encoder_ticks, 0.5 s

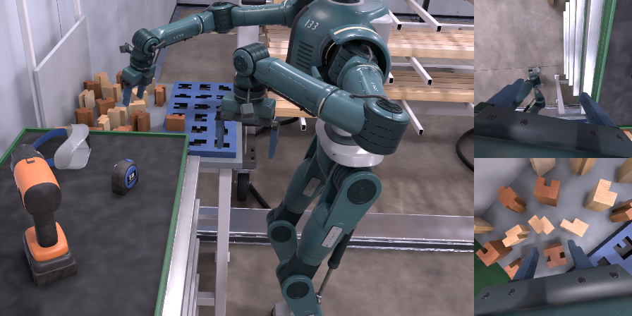R joints 78 25 -84 68 -117 83 78, 616 -184 108, 24 -17 -96, -55 -83 1, 57. L joints 109 88 -96 133 -81 99 -64, 300 340 233, 0 0 -100, 94 -34 0, 110. Torso joints 461. Base. Camera 408 1358 825, -7 -85 -52, -100 6 4
2937,2329,1088,2826,714,2995,2939,57,3285,3051,953,3563,1127,3169,1314,110,461,0,0,2048

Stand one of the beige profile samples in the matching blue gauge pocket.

2936,2330,1080,2761,702,2867,2695,57,3285,3051,953,3563,1127,3169,1314,110,461,0,0,2048
